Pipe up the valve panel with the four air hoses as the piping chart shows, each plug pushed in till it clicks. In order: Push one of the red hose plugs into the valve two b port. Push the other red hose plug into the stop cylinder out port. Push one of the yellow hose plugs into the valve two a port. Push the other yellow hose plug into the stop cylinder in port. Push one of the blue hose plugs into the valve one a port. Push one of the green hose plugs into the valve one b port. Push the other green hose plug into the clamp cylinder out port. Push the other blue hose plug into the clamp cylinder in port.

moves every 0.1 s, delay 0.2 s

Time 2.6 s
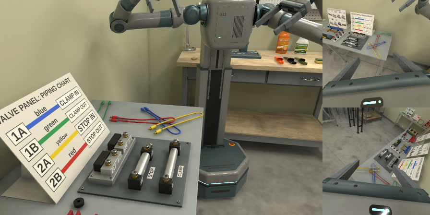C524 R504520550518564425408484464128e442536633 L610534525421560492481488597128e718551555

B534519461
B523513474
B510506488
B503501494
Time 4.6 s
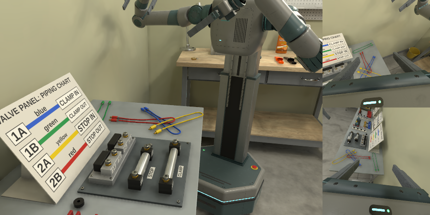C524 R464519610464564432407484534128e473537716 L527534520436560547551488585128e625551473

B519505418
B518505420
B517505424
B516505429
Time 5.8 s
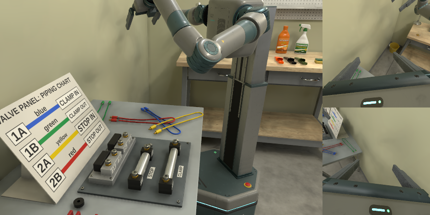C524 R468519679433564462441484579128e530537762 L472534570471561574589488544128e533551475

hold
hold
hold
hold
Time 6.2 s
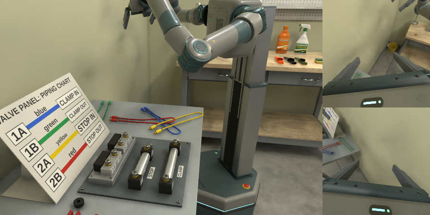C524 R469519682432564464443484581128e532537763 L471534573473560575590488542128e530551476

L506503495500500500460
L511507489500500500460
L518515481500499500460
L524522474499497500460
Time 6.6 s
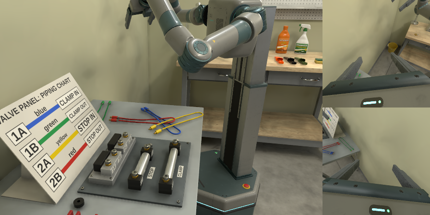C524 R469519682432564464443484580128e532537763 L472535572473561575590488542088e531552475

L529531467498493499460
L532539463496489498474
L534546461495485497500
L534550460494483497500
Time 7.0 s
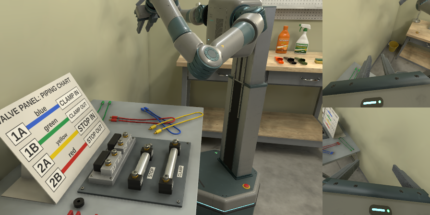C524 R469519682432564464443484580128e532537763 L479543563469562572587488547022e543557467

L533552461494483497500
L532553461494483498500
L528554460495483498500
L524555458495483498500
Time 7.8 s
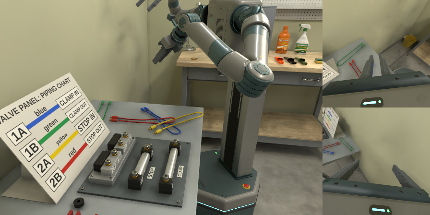C524 R469519682432564464443484580128e532537763 L494577538449570550564492577022e584567451

L508556453496482500500
L511557454496482501500
L514557457496481502500
L517558461496480502500
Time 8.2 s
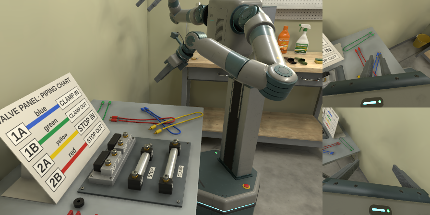C524 R469519682432564464443484580128e532537763 L496594523441572537548494587022e602568449

L523558472497479502500
L528555484497479502500
L530547498498483502500
L529537507498488502500
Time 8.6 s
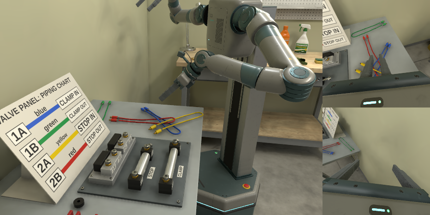C524 R469519682432564464443484580128e532537763 L502612513434572521529498596022e617571451

L524526511
L518518510
L511511507e506507505
L506506504e502503502
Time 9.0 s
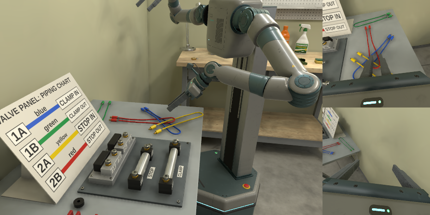C524 R469519682432564464443484580128e532537763 L510623515430571513519500598022e625578455

Le500501501
L502501501
L502500501
hold
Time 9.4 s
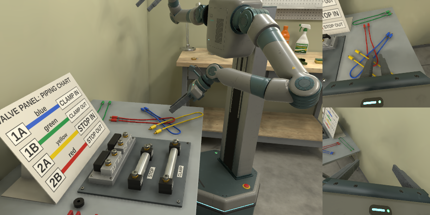C524 R469519682432564464443484580128e532536763 L511624516430571513518500598022e625578456

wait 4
L502499500
hold
hold
L501499500
hold
hold
L498502501500498500500
L495506501500496500500
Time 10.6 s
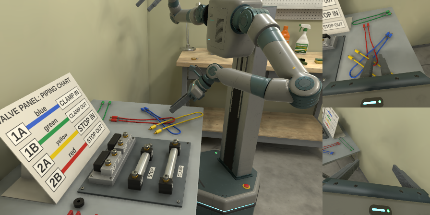C524 R469519682432564464443484580128e532537763 L511624516431571513519500598022e625578456

L492512501500493500500
L490517501500492500500
L490519501
L491519501
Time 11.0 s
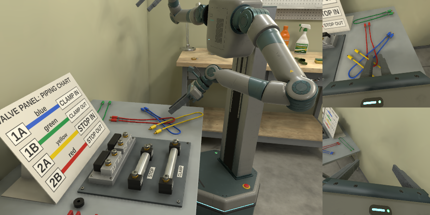C524 R469519682432564464443484580128e532536763 L509627517430571509513500599022e624585460

L493516500
L495512500
Le498504502
L499503500
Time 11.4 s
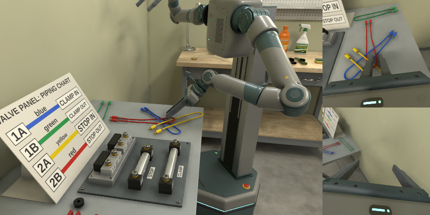C524 R469519682432564464443484580128e532536763 L506633517430571507510500599022e623591463

L500501500
hold
hold
L501500500500499501478
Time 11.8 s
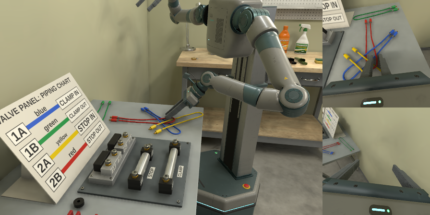C524 R469519682432564464443484580128e532537763 L506634517430571507510500599022e622591464

hold
hold
L501499500500500500500
hold
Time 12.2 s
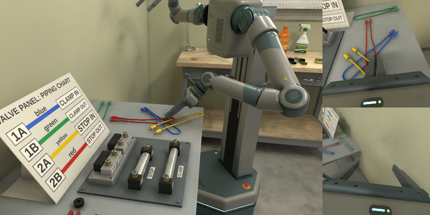C524 R469519682432564464443484580128e532536763 L506634517429570507509500600005e623592464

hold
hold
L501493499500500499500
L500485499500500497500
L500475499499500492500
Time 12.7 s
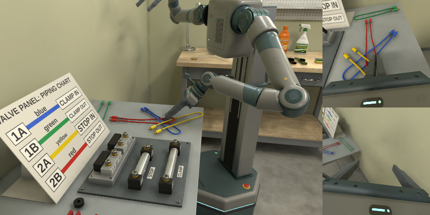C524 R469519682432564464443484580128e532536763 L506634517430571507510500600005e622592464

L500468500499500486500
L502462500498500479500
L504458500498500474500
L506454500497501471500
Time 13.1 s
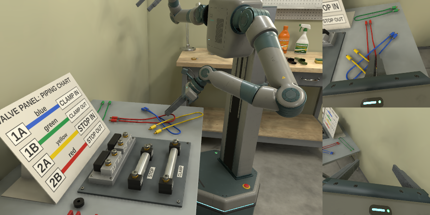C524 R469519682432564464443484580128e532536763 L505627517436577506509500600005e612590461

L508450499497501469500
L511446499497501470500e408467497
L513442499497501472500e418452492
L515438498498501479500e439435484
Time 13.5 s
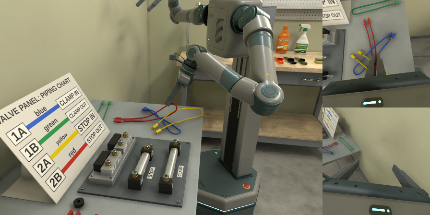C524 R469519682432564464443484581128e532536763 L506614517461592504509500600005e585584460

L517436497e462424478
L518434496e482418474
L519434497e494417475
L519434497e501417479
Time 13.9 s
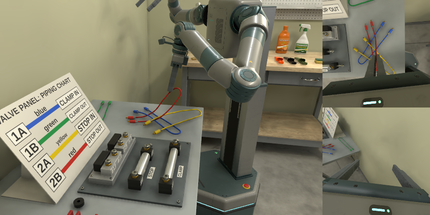C524 R469519682432564464443484581128e532537763 L510595516481598501510501599005e569563454

L518435498e506418483
Re500500500 L516435498e509419487
Re499500500 L515435499e511423491
L512440499e509437496
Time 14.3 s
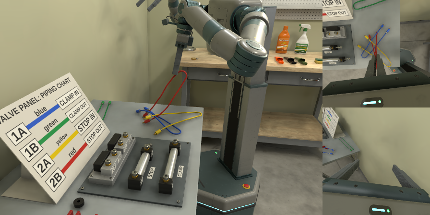C524 R469519682432564464443484581128e532537763 L515575516482598501510501599005e570538448

L510447499e507450499
L507458499500500500500e504463501
L505469499e503473501
L503480499e502482501
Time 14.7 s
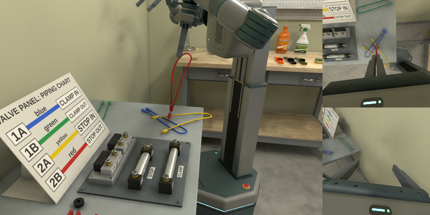C524 R469519682432564464443484580128e532537763 L519557515482598502510500600005e573520447

L502488500
hold
hold
hold
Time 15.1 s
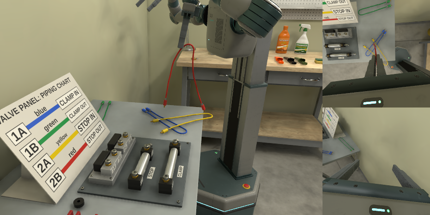C524 R469519682432564464443484580128e532537763 L519551515482598502510500600005e573515447

hold
hold
hold
hold
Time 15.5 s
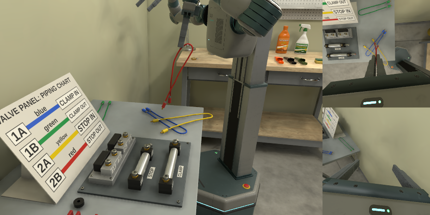C524 R469519682432564464443484580128e532537763 L519550515482598502510500600005e573515447

hold
hold
hold
hold
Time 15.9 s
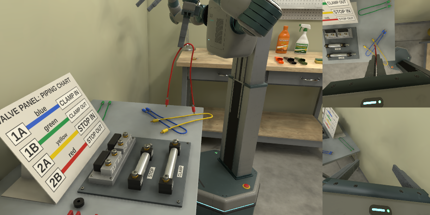C524 R469519682432564464443484580128e532537763 L520550515482598501510500600005e573515447

hold
hold
hold
hold
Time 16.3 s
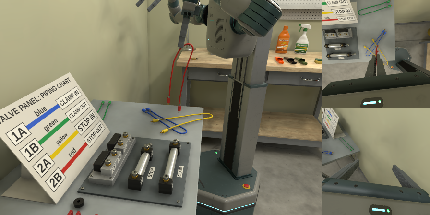C524 R469519682432564464443484580128e532537763 L519550515482598502510500600005e573515447

hold
hold
hold
hold
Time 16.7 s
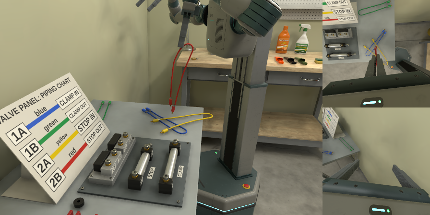C524 R469519682432564464443484580128e532537763 L519550515482598502510500600005e573515447

hold
hold
hold
hold
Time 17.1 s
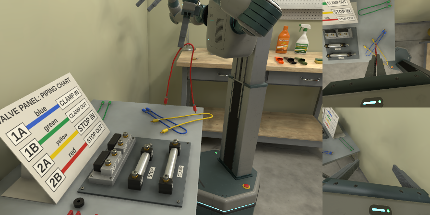C524 R469519682432564464443484580128e532537763 L520550515482598502510500600005e573515447

hold
hold
hold
hold
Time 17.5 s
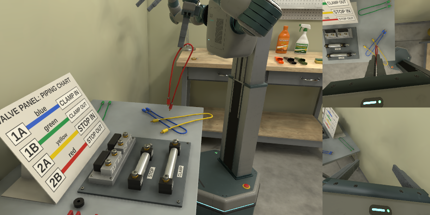C524 R469519682432564464443484580128e532537763 L519550515482598502510500600005e573515447

hold
hold
hold
hold
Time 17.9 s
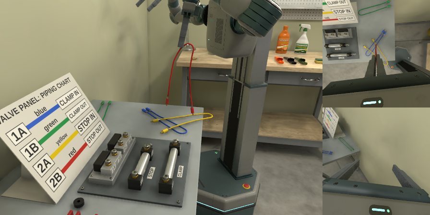C524 R469519682432564464443484580128e532537763 L520550515482598501510500600005e573515447

hold
hold
hold
hold
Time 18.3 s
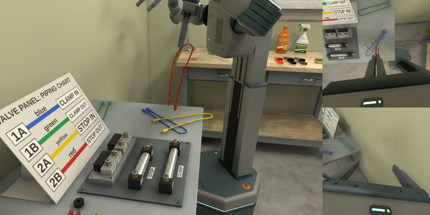C524 R469519682432564464443484580128e532537763 L519550515482598502510500600005e573515447

hold
hold
L496499502
L490499504
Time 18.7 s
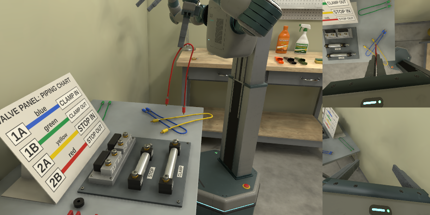C524 R469519682432564464443484580128e532537763 L519550515482598501510500600005e573515447

L481499508500499500500
L473499512e474491511
L464499516500497500500e468485515
L456499520500496500500e461485519
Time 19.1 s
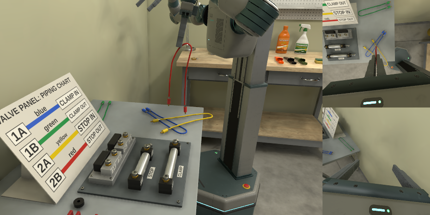C524 R469519682432564464443484580128e532537763 L516550517483598501509500600005e568514449

L446499524500494501500
L439499527500492501500
L433500529500490501500
L431500530500488501500
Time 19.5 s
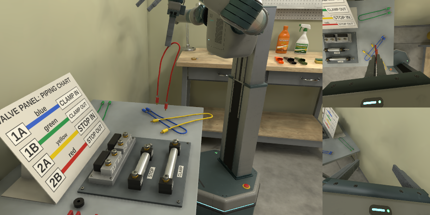C524 R469519682432564464443484581128e532537763 L502550523483599501505500600005e554510456

L431501530500487501500
L431501530500487502500
L433503529500489502500
L436506528500490502500
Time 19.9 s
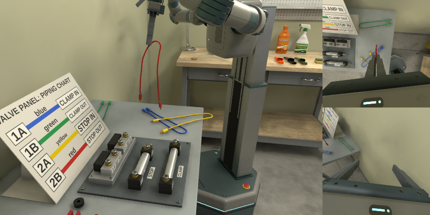C524 R469519682432564464443484581128e532537763 L480551532484599499493500600005e536509469

L441509526500492502500
L447513523500493502500
L455518519
L463523516500497501500
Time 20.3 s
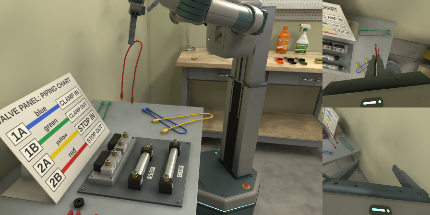C524 R469519682432564464443484581128e532537763 L460553541484599497482500598005e523509483

L472529512
L481532507
L493532497
L504529486
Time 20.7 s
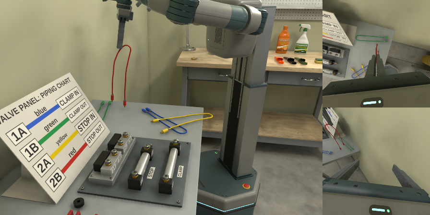C524 R469519682432564464443484581128e532537763 L448560547484599496479500598005e517513490

L515522473500501501500
L523515463500503501500e525508466
L529511455500505502500e534507458
L532511449500506504500
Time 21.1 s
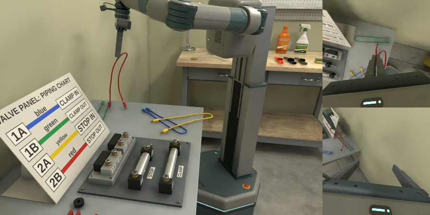C524 R469519682432564464443484580128e532537763 L449569543483598496479500598005e521518484

L535515445499508507500
L536520442499511509500
L537526442499513512500e568531444
L536530442499514514500
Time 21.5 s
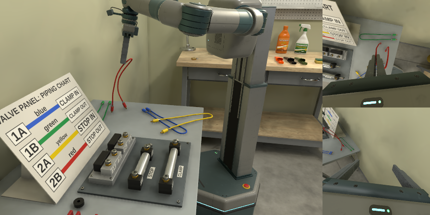C524 R469519682432564464443484580128e532537763 L458573527477597497486500599005e536522468

L535535445500515516500
L534539448500516518500
L532543452501517519500
L530546455502517519500
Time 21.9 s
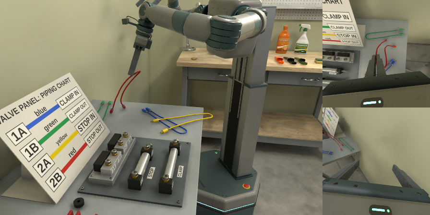C524 R469519682432564464443484580128e532537763 L468583509463593501501500600005e560532452

L527550459503516518500
L524553463503515518500
L521557468503513517500
L518559472504512515500e551513497
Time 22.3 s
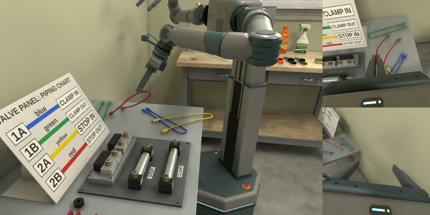C524 R469519682432564464443484580128e532537763 L477598495446584511519499598005e588541444

L515559477503510513500e533512500
L512558482503508510500e520512501
L509553487
L507546491501503504500
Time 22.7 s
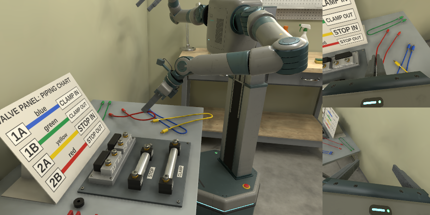C524 R469519682432564464443484580128e532537763 L482616487436574522532500595005e602545443

L504537495
L503529498
L501519500
L501511500500500500523
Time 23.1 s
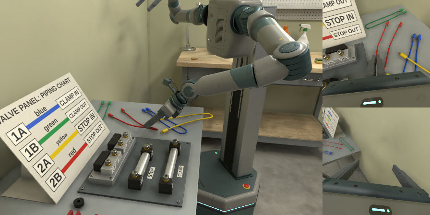C524 R469519682432564464443484580128e532537763 L484631484434571525535500593005e602549444

hold
hold
hold
hold
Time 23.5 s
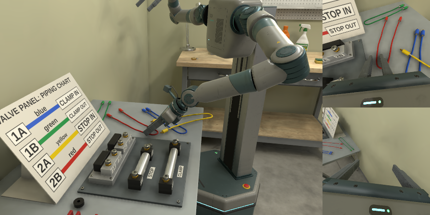C524 R469519682432564464443484580128e532537763 L484635484434570525536500593028e602551444

hold
L499492501
L496484504
L488475511500502500500
L479471519500504500500
